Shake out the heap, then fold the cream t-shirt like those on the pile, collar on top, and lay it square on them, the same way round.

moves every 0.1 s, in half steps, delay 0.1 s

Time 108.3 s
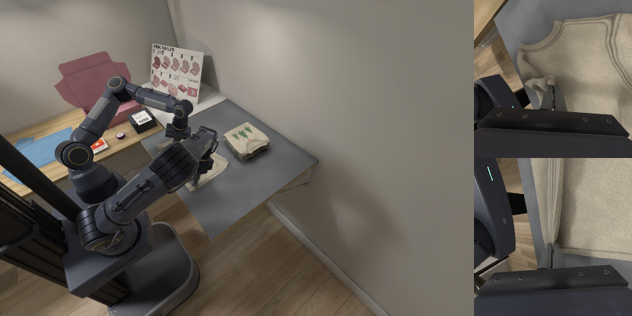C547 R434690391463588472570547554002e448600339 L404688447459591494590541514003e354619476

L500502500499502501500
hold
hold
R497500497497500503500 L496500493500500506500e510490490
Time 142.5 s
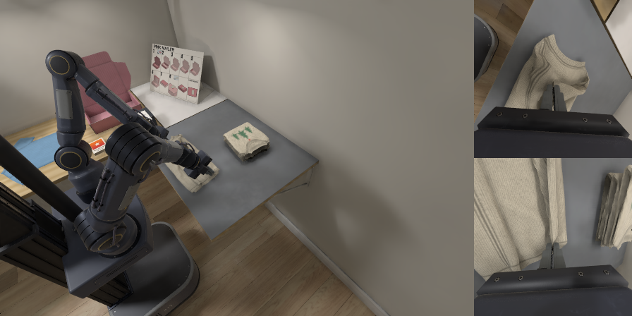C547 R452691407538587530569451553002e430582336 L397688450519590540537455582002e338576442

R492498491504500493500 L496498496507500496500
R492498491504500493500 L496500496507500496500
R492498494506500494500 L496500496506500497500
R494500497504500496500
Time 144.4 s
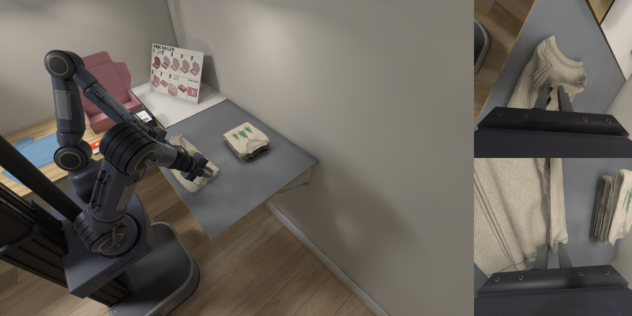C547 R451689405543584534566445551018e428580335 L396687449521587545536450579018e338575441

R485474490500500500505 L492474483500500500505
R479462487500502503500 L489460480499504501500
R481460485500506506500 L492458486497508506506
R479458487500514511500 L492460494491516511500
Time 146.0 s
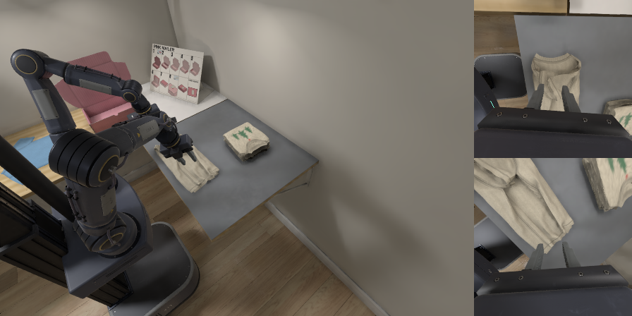C547 R434662400521597515597477507037e415572321 L390664452511599509587486547039e314571438

R470460509498530513504 L505474526491536505500
R471462511498530513500 L508476528491534505500
R470460512498530516500 L510476531491534505504
R473464512497526514500 L512476530491532505500
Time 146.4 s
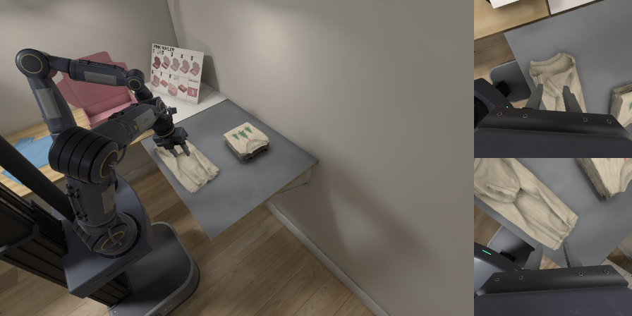C547 R428654402514599509598487486041e415572322 L392658458509600500597492524043e315573441

R476466512497522511500 L509480527493528504500
R481474509500518508500 L505484520494522503500
R487482507500512506505 L504488513496514501500
R494490503500506503500
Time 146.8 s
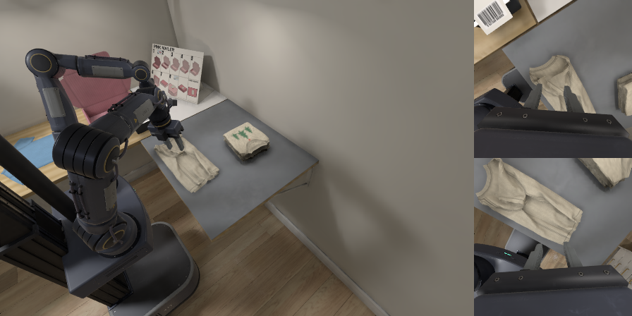C547 R424648405508599506596494471041e415572325 L394655463505600493600495506043e318575445

R497496500 L499498501500502500500
hold
R499500499500500500497
hold
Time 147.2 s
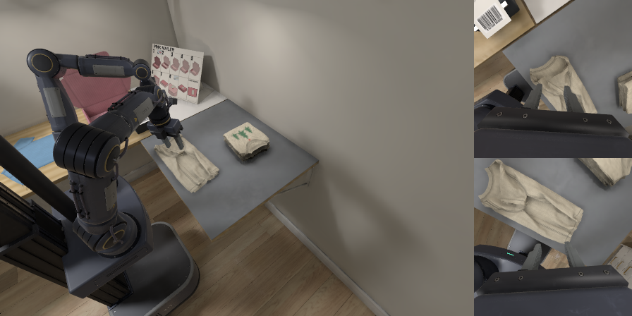C547 R423647405507600506595495470046e415572325 L394654464505600493600495504043e319575446

hold
R499498499500500500507
hold
hold
R487500510501502499500 L504498502500506500504
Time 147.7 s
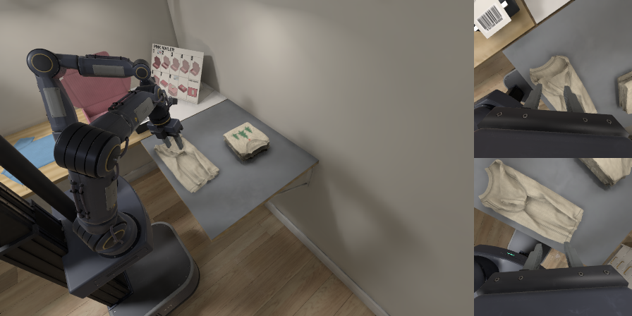C547 R423647406507600506595495470043e415572326 L394654464505600493600495504043e319575446

R473502523500504497500 L507500504499512499500
R457504538500506497504 L510502510497520497500
R445508547499506496500 L511504514497524497500
R438514554499506496500 L514506515499528496500
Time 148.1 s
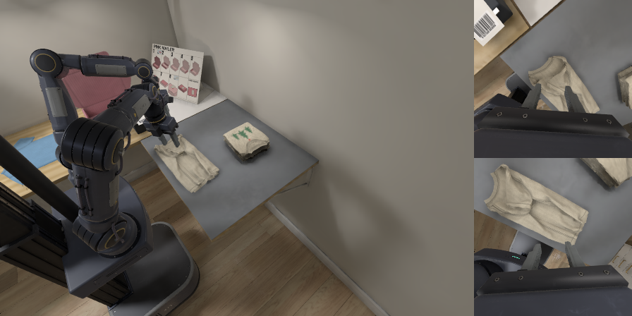C547 R417648411509599505594494467047e415572330 L396655466506599491600494494047e320576447

R436518555499508496500 L514510515499530496500
R439522558502508496500 L512514513499532496500
R445524558502508496500e492516576 L512518513497532497503
R446526557499508496500e489520579 L511518509497532497500
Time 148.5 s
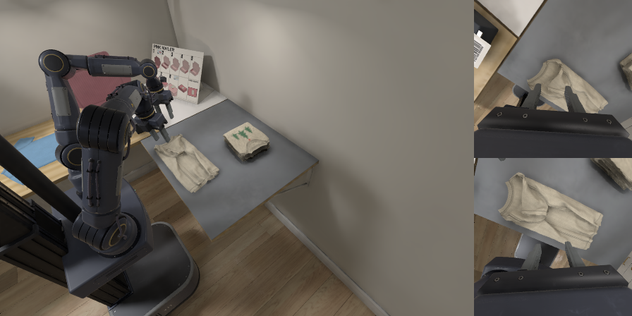C547 R404652423512599504592490462047e414574345 L399657469506599488596491473047e323579452

R445528552499508496500 L511520509499532496504
R445532549500508494500 L507522507497532494500
R449532548502508496504 L508522506497530494500
R453538547499508496500 L508528506499530496500
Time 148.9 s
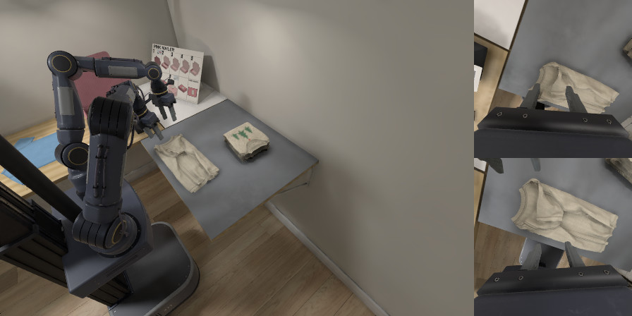C547 R393658435516599502589486457047e410578360 L401662471506599485587488452051e326582456

R458542546497508494500 L510534505499528496500
R459552544496508493500 L510542502497528494505
R464558543496508493500 L508546500497526494500
R469560540497506494500 L506548497500524494497
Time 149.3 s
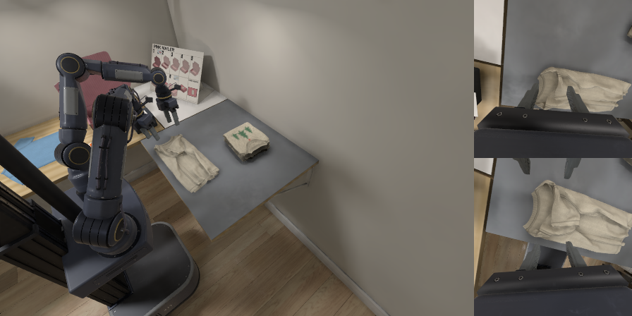C547 R384668445520598498586481452051e402584375 L403670473506598482574484435056e328586461

R475554535497506494500 L507544496500520494500
R480542525499504496500 L504534496500516497500
R484530515500504497503 L502524496499512499500
R493514507 L502512496
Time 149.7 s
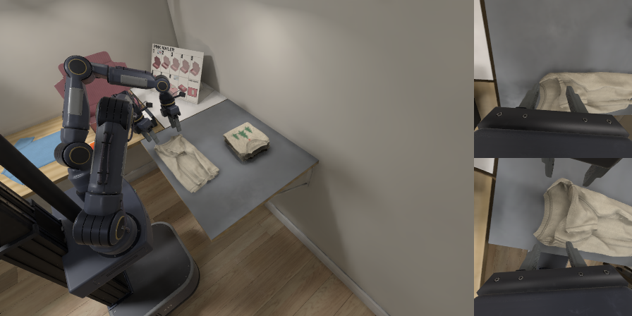C547 R379679452524597495583477449051e395593387 L404679473506598481564482426053e330591465

R497504500
L500498497501500499500
R500498497500500500503
R500498497500500500496
